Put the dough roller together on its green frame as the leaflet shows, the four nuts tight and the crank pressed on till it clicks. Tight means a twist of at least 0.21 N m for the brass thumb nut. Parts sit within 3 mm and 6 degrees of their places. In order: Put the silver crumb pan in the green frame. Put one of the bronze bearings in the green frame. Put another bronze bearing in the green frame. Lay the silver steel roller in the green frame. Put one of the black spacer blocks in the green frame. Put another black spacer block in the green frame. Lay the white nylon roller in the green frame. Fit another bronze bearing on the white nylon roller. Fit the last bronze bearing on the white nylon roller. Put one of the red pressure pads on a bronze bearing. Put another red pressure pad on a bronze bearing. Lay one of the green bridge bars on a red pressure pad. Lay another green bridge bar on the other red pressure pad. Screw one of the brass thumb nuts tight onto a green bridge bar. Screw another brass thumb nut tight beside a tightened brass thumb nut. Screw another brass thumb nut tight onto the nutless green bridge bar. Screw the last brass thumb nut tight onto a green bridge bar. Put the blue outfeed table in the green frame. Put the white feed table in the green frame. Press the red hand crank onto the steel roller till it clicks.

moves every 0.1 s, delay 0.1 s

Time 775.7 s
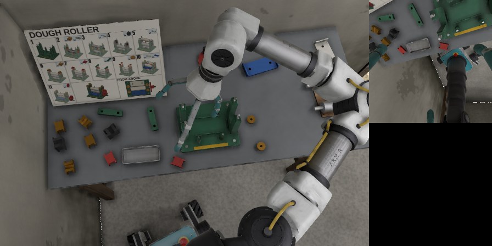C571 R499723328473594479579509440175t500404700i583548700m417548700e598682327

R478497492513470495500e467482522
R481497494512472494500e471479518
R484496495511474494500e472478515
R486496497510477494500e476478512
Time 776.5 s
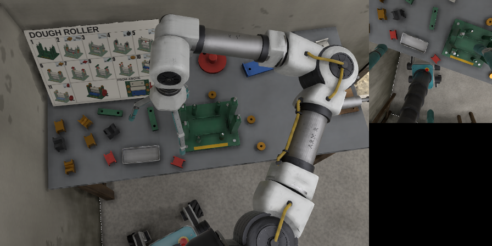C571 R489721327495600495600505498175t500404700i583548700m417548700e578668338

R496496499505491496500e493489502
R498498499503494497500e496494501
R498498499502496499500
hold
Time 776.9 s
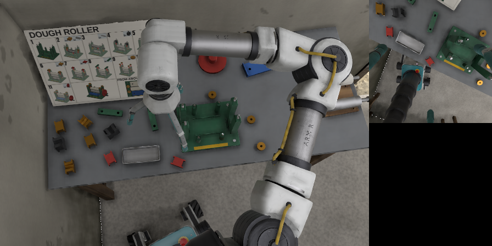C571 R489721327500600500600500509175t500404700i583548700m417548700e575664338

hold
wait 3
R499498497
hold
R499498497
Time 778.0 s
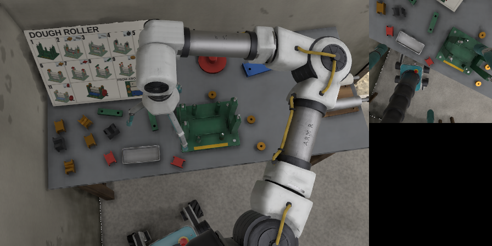C571 R488721327499600500600501510175t500404700i583548700m417548700e574664339

R477535492t500512500i490494500m510494500
R470547491t500511500i491494500m509494500
R466556489t500511500i491494500m509494500e468519511
R464560488t500511500i490495500m510495500e466522510
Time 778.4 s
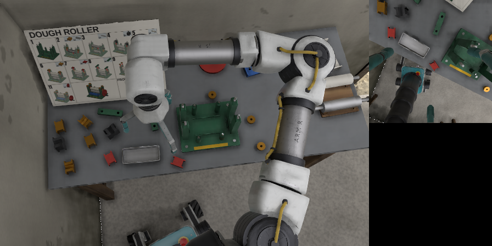C571 R479736324500600500600500510149t500420700i570540700m430540700e565670342

R465560489t500511500i490495500m510495500
R467560490t500511500i490495500m510495500
R469561491t500511500i491494500m509494500
R472561493t500511500i491494500m509494500
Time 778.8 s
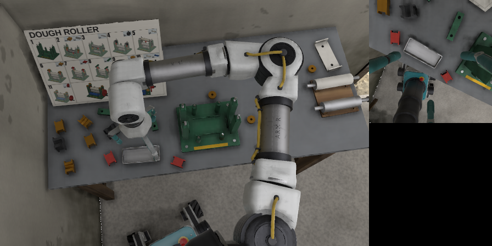C571 R467757321500600500600500510119t500435700i557533700m443533700e552679345

R476554494t500511500i490494500m510494500
R482546494t500511500i490494500m510494500
R489534494501500500500t500511500i490494500m510494500
R494525495t500505500
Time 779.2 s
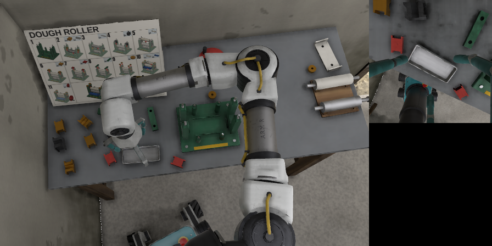C571 R461774320500600500600500510091t500449700i545526700m455526700e544688345

R497513497t500518498i478488497m522488497
Rt500501500i498499500m502499500
Rt500498500i503502500m497502500
hold
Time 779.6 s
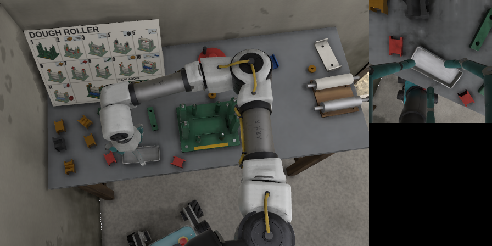C571 R460778319500600500600500510075t500455700i537522699m463522699e543690345

R500499499
hold
hold
Rt500514500
Rt500514501
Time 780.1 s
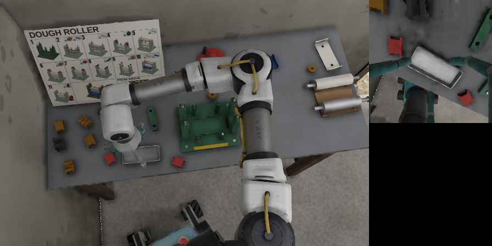C571 R460778319500600500600500510080t500455700i541524699m459524699e543690345

Rt500514501
Rt500514500
Rt500515499
Rt500514499
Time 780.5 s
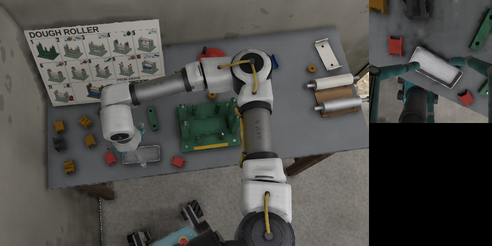C571 R460778319500600500600500510066t500477700i541524699m459524699e543690345

hold
hold
hold
hold
R500509498
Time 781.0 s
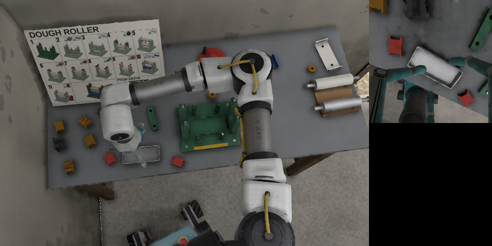C571 R460778319500600500600500510061t500484699i541524699m459524699e543690345

R500519497e500508499
R500525497e500511499
R499524498e500511499
R498520499500500501500e501509499
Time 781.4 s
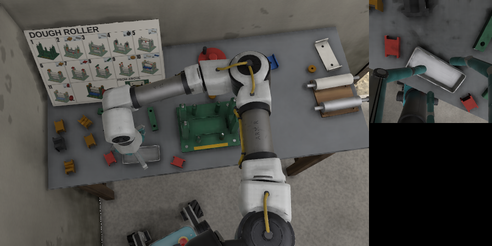C571 R460785319500600500600500510061t500484699i541524699m459524699e542693345

R498516499e501508499
R499509498
R499504498
hold
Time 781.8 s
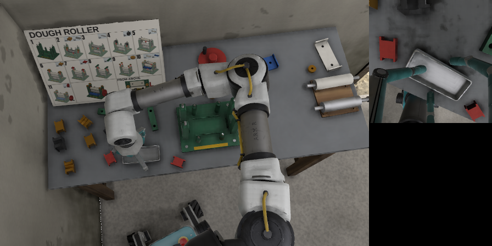C571 R460789319500600500600500510061t500484699i541524699m459524699e542695345

hold
Ri490494500m510494500
Ri488493500m512493500
hold
Ri495497500m506496500
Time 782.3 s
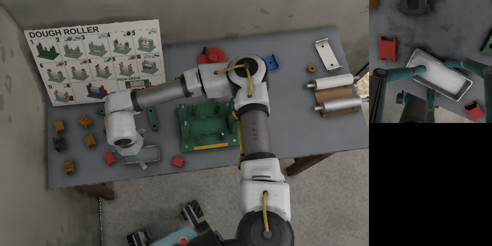C571 R460789319500600500600500510048t500484699i533518700m467518700e542695345

Ri492497500m509496500
Ri488496499m513495499
Ri485496498m516495498
Ri482496497m518496497
Ri479497496m520497495
Ri477497495m521499495
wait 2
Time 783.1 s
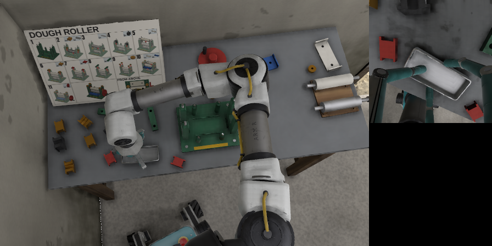C571 R460789319500600500600500510045t500484699i532517700m468516700e542695345

R500487499
R499472499
R499452499
R499437498
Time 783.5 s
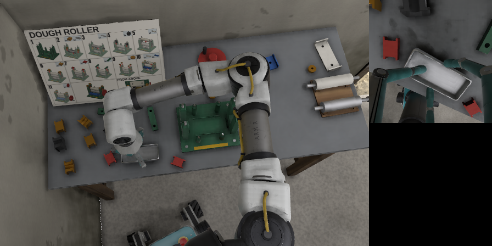C571 R459782319499600500600501510046t500484699i532517700m468517700e542691345

R502427500
R507423504
R522427509500499499500
R537432515e545467495
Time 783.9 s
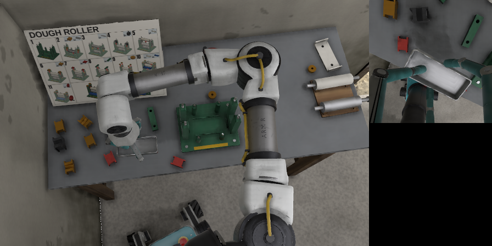C571 R462757321499600501600501510046t500484699i532516700m468517700e547679346

R552442520500499499500e560471490
R560449525500499499500
R564455528500498499500
R565458530
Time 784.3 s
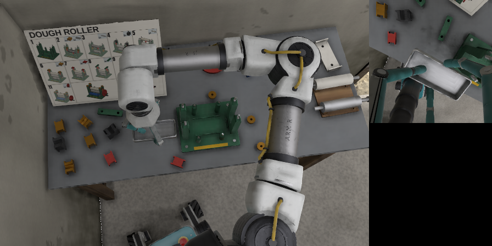C571 R481738329499600501599501511046t500484699i532516700m468517700e569671341

R565459530
R565460529500499499500
R567468528500499499500
R565483526500498499500
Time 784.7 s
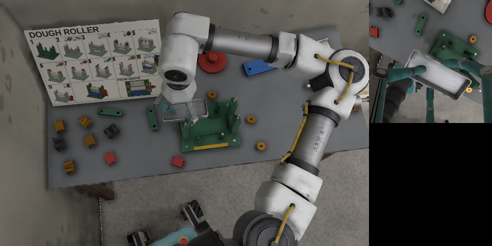C571 R504725340499600500599501513046t500484699i532516700m468517700e591670331

R551516519
R533548511e533518477
R516570503e522519484
R507577499e514520489
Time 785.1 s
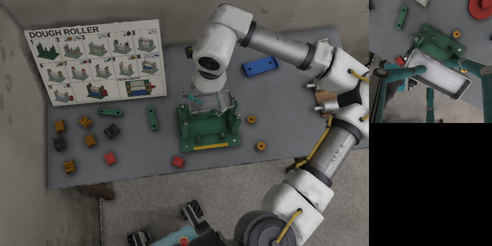C571 R519737345500600500599500514046t500484699i532516700m468517700e603675323

R503576497e508518494
R501572498
R500563500
R498554500
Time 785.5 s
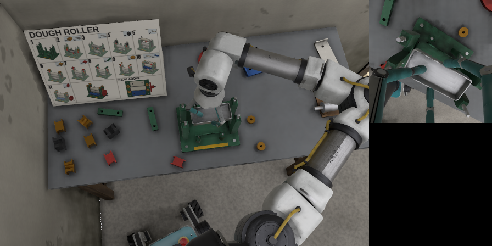C571 R519763345500600500599500514046t500484699i532516700m468517700e604681322

R498546500
R498540499
R499533499
R500524499
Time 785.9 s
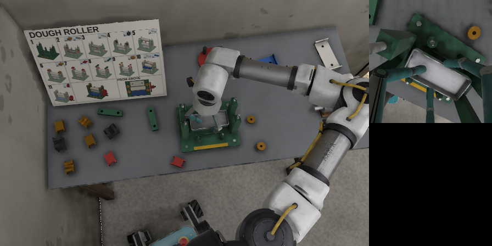C571 R519778346500600500599500514046t500484699i532516700m468517700e602685324

R500514499
hold
hold
hold
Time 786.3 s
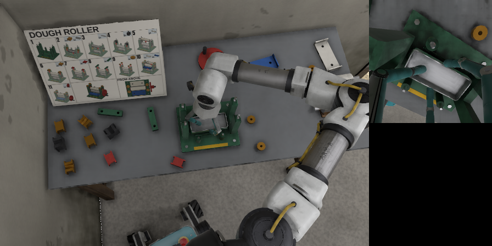C571 R519782346500600500599500514046t500484699i532516700m468517700e602687324

hold
R500499498
R499502498500501500500
R499504498500502500500
R499506499500502500500
R499506499
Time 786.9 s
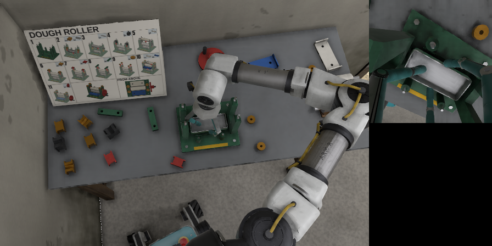C571 R519783346500600500599500513046t500484699i532516700m468517700e601687324

R499506499500501500500
R499506498
R499506499
R500505499
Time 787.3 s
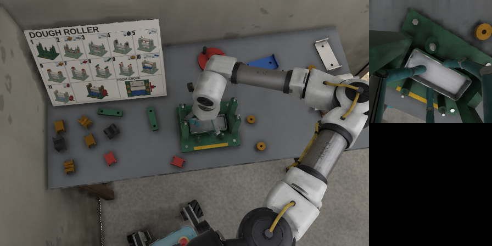C571 R519786346500600500599500512046t500484699i532516700m468517700e601688324

hold
hold
Ri508504500m494503500
Ri516509500m485509500
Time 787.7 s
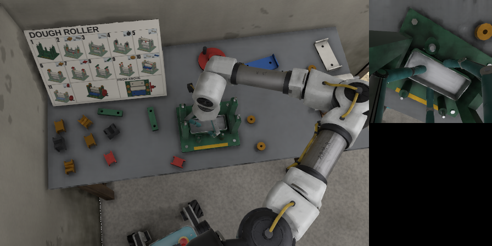C571 R519786346500600500599500512046t500484699i532516700m467518700e601688324

Ri518510500m482510500
R499500498i513508499m488507499
Ri499501500m501500500
Ri494498500m507497500
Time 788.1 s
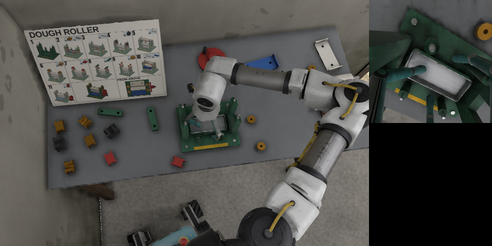C571 R519787346500600500599500512071t500484699i548527699m452527699e601688324

Ri493497500m507497500
Ri496498500
hold
hold
R500484498i499500500
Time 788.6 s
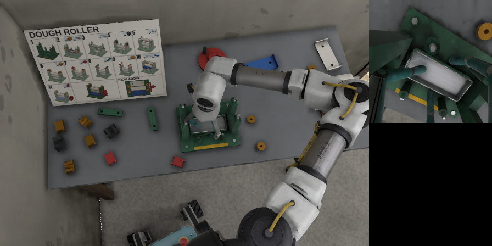C571 R519787346500600500599500512061t500484699i541523700m459524699e601688324

R500468498
R500446498
R500432498e509481493
R500424498e510477493
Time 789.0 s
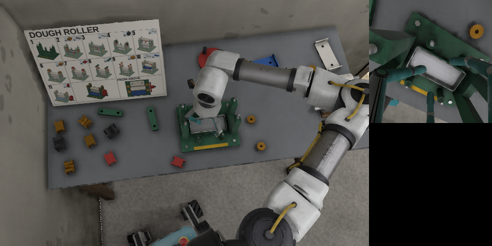C571 R519772345500600500599500512061t500484699i541524700m459524699e603684323

R499421498
R492422495
R482427491
R461450485500499499500
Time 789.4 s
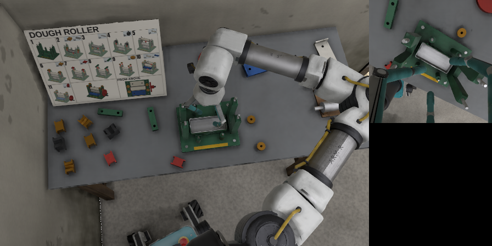C571 R517746344499600501599501512061t500484699i541524700m459524699e603677323

R442477480500498499500
R429500477e441494538
R425513476499498500500e436497535
R426521475500497500500
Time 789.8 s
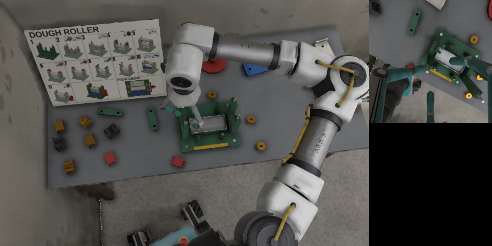C571 R495742338500600500599500514061t500484699i541524700m459524699e583674336

R426525475500497501500
R426527475500497501500
R425526476500497501500e424511516
R424523473500497501500
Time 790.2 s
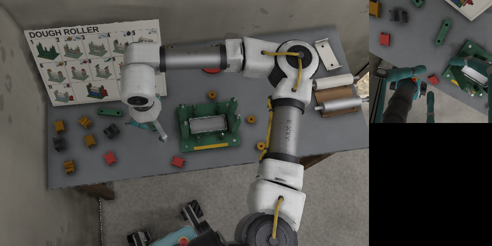C571 R467752329501600500598499518061t500484699i541524700m459524699e556677344

R424522472501497501500
R424521472
R424522473501497501500
R426524474
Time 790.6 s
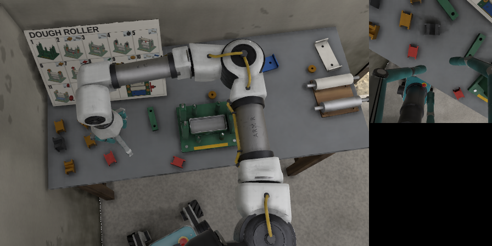C571 R444759321501600500598499520061t500484699i541524700m459524699e528681345

R428525474500497501500
R431527474
R433529476500498501500
R440531480501498501500
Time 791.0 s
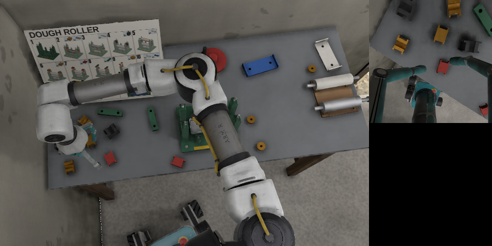C571 R419768313501600499597499523061t500484699i541524700m459524699e503687338

R451531484
R468528489
R484523493
R495514497
